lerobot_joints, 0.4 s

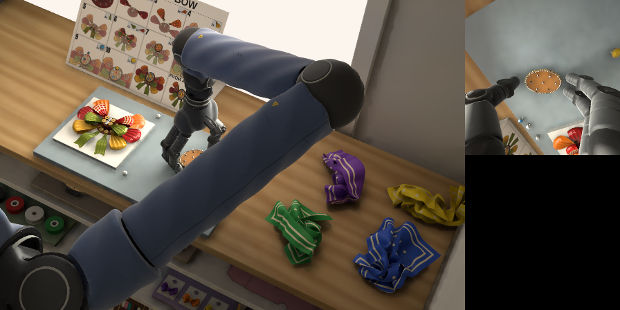R joints 122 30 -126 114 -63 19 16, 704 -145 40, -1 1 -100, -89 46 1, 87, tips 0 -56 177, 15 54 178, -15 54 178. Torso joints 555. Camera -436 -730 1416, 63 27 -73, 47 -88 8
{"j1.pos": 122.2, "j2.pos": 30.3, "j3.pos": -125.5, "j4.pos": 113.5, "j5.pos": -62.6, "j6.pos": 18.5, "j7.pos": 16.2, "grip.pos": 57, "thumb_x.pos": 0.0, "thumb_y.pos": -55.7, "thumb_z.pos": 176.9, "index_x.pos": 15.2, "index_y.pos": 54.2, "index_z.pos": 178.2, "middle_x.pos": -15.2, "middle_y.pos": 54.0, "middle_z.pos": 178.3, "t1.pos": 555.2}

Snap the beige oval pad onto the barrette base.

{"j1.pos": 122.2, "j2.pos": 30.3, "j3.pos": -125.5, "j4.pos": 113.5, "j5.pos": -62.6, "j6.pos": 18.5, "j7.pos": 16.2, "grip.pos": 48, "thumb_x.pos": 0.0, "thumb_y.pos": -48.3, "thumb_z.pos": 176.9, "index_x.pos": 15.2, "index_y.pos": 45.6, "index_z.pos": 178.2, "middle_x.pos": -15.2, "middle_y.pos": 45.7, "middle_z.pos": 178.3, "t1.pos": 555.2}
